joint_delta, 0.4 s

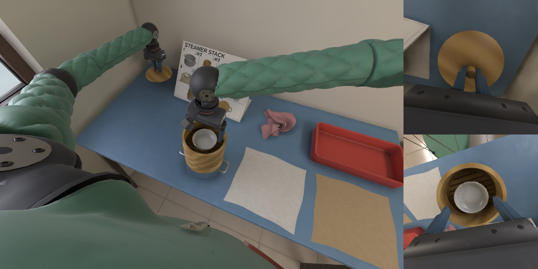R joints 91 9 -102 123 83 -80 114, 460 175 249, 0 0 -100, 1 100 0, 99. L joints 50 55 -49 68 67 -87 5, 851 656 102, 0 0 -100, 1 100 0, 21. Torso joints 807. Base. Head 25 55. Camera 131 38 754, 51 24 -82, 42 -91 0

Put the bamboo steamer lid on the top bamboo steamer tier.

R521546522532528486482500 L482554520595526469540494 T499 B500500500 E500500
